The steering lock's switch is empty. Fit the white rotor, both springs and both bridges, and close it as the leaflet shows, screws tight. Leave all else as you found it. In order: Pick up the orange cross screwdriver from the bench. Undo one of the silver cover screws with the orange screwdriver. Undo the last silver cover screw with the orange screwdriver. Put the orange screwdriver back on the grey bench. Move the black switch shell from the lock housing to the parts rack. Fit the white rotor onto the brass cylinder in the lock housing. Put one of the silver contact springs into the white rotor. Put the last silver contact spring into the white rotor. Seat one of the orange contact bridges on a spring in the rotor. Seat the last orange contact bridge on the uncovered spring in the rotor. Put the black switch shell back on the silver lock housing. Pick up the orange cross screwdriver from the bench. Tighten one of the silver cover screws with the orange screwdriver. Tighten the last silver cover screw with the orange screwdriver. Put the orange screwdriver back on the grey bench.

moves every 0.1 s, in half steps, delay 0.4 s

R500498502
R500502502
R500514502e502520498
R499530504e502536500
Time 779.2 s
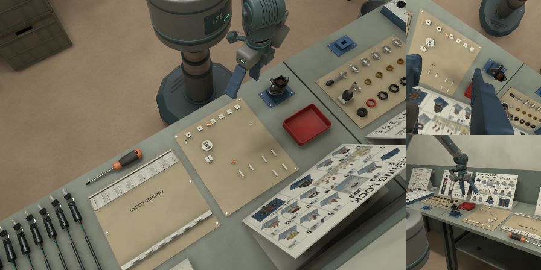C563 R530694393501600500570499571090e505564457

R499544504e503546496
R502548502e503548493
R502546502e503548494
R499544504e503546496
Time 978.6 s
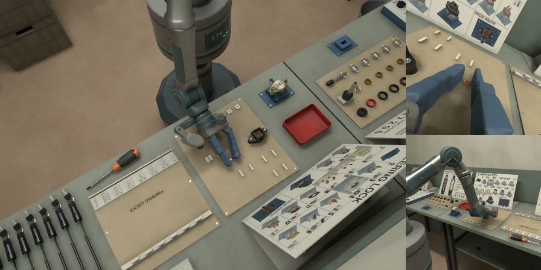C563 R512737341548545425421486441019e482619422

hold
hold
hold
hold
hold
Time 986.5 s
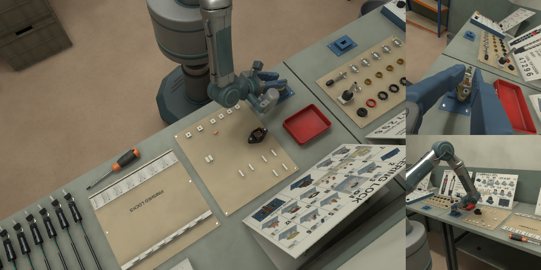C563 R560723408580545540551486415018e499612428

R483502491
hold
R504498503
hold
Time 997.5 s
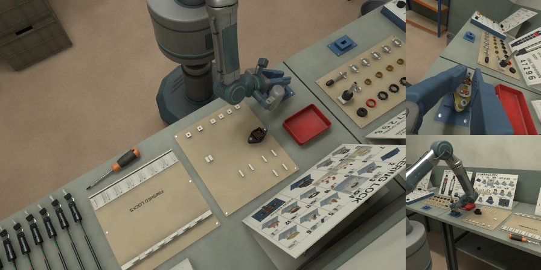C563 R564723411579545541551486415014e502611429

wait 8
R499498504500498500503
hold
R500496502
hold
hold
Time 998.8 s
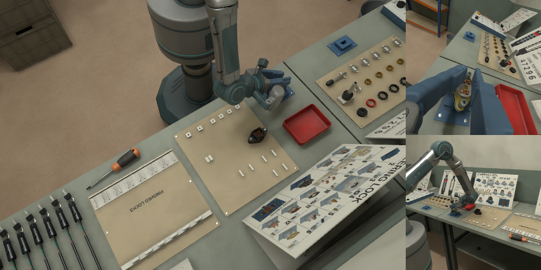C563 R564724411579545541551486415014e502611429

hold
R502496502
hold
hold
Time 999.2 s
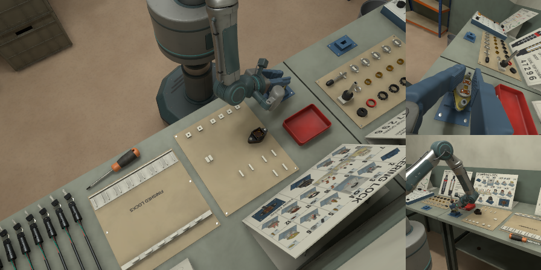C563 R564723411579545542552486416017e502611429

R499496504
hold
hold
R500498502
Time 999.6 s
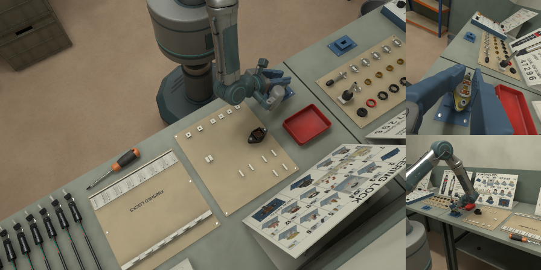C563 R564723411579545541552486416017e502611429

R500488500
R498472498
R488472479497496516500
R471490450496490540500
R470504443496490542500
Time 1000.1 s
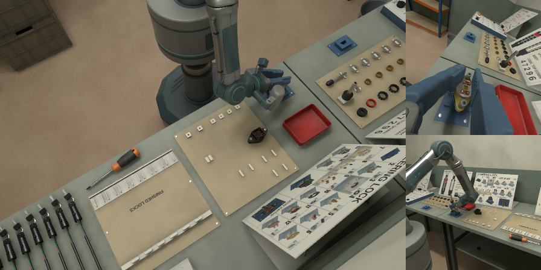C563 R564723411579545541552486416017e502611429

R486504469495494524500
R497500495
hold
hold
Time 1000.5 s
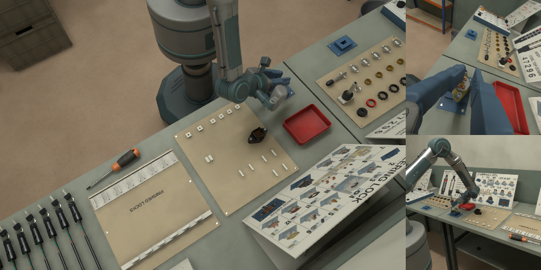C563 R561719405571556543556492418017e502607432

R475506459492496529540
R453514414483494558540
R445516392473498568540
R445516392463502566538
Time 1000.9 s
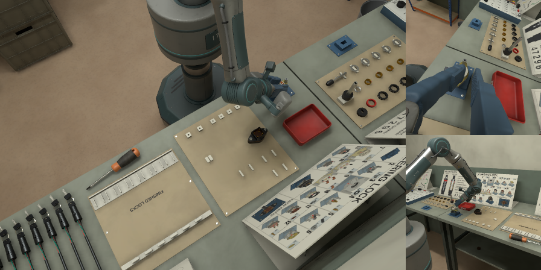C563 R559720401563564544559497419017e503607433

R449510396455506556500
R457506404451508544500
R464504420455508534500
R473506438463506525500
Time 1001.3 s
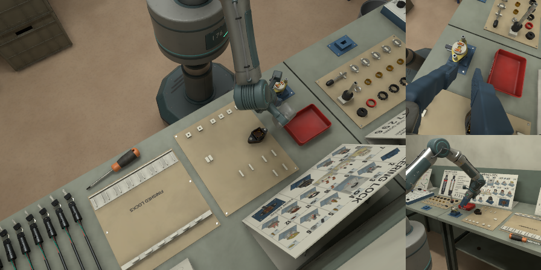C563 R552723386538584538560508421044e507608433

R484512464477504516500
R494516489
R498512500
hold
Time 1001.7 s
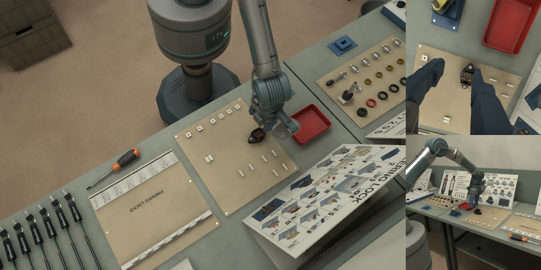C563 R542726366508599507554502416057e511607435

hold
hold
hold
hold
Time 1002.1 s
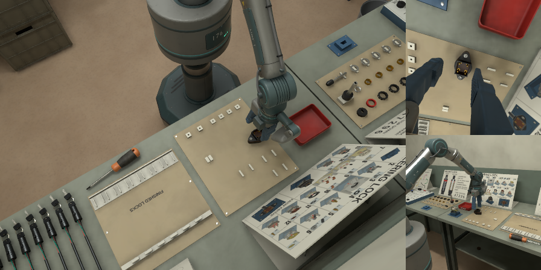C563 R540729361501600498552497415060e512608435

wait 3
R500512502500500500494
R502526502
R502534502
R500532502500498500500
R499526504
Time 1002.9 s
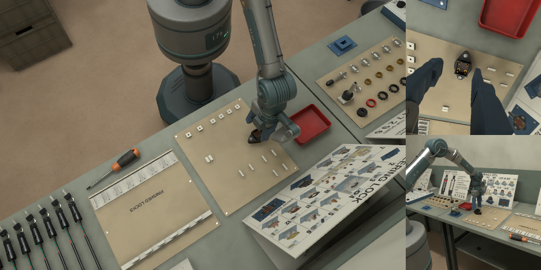C563 R540729361501600497552497415060e512608435

R499520504
R499512506
R497506507
hold
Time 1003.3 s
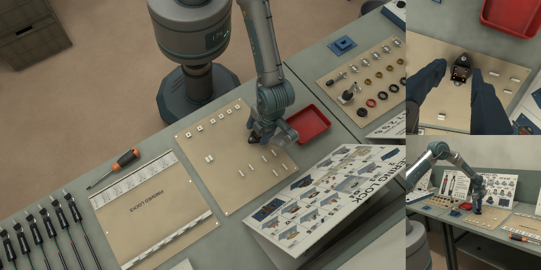C563 R540737361501600498553497415054e513612432

hold
hold
R500498502500500500486
hold
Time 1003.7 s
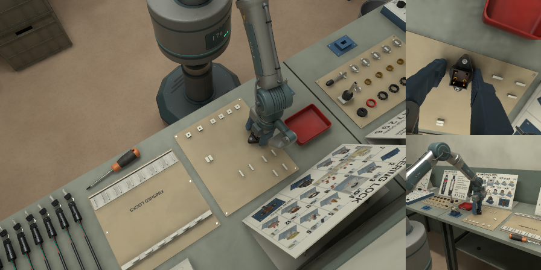C563 R540740362501600498553497415054e514613431

hold
hold
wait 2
R499496504500500500496
hold
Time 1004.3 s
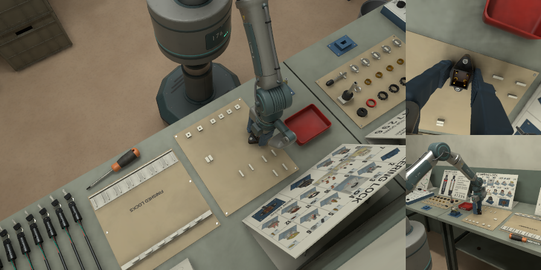C563 R540740362501600498553497415043e514613431

hold
hold
hold
R501480504
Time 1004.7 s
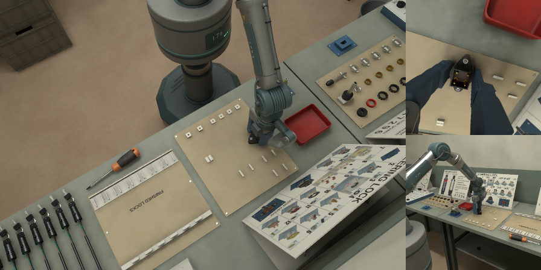C563 R539740362501600498553497415043e514613431

R506460511
R518452536
R531454563
R540452581
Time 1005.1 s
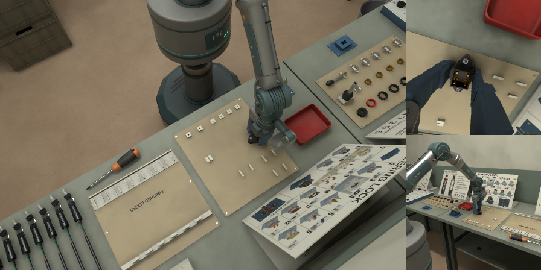C563 R539740362501600498553497415043e514613431

R544450590
R546450592502498500500
R546452590
R543456586
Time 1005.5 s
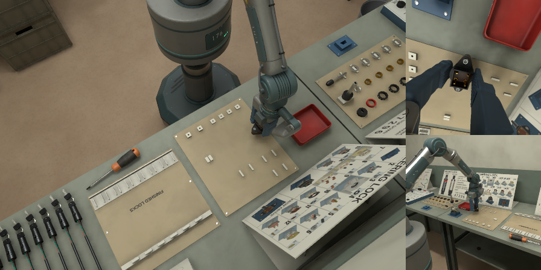C563 R543732369501600497553497415043e514605438

R540458579
R534464566502498498500
R527474552
R514490533
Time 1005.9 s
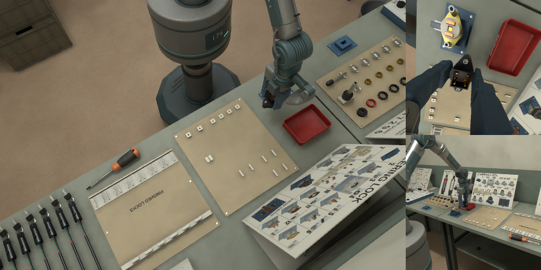C563 R553721388501600497554497416043e517593452

R507502518500500500500
R503506507
hold
hold
